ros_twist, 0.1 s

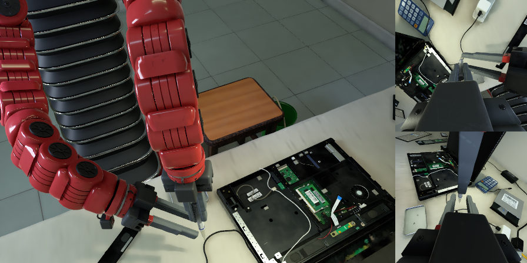R 730 69 122, 47 74 -49, 87 -49 8, 26. L 732 81 161, 15 8 -99, -49 -86 -14, 10. Camera 1018 -49 763, -60 27 -75, 43 91 -1

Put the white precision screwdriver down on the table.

right_twist: {linear: {x: 0.000, y: 0.000, z: 0.000}, angular: {x: 0.00, y: 0.00, z: 0.00}}
right_gripper: {position: 0.026}
left_twist: {linear: {x: 0.000, y: 0.000, z: 0.000}, angular: {x: 0.00, y: 0.00, z: 0.00}}
left_gripper: {position: 0.000}
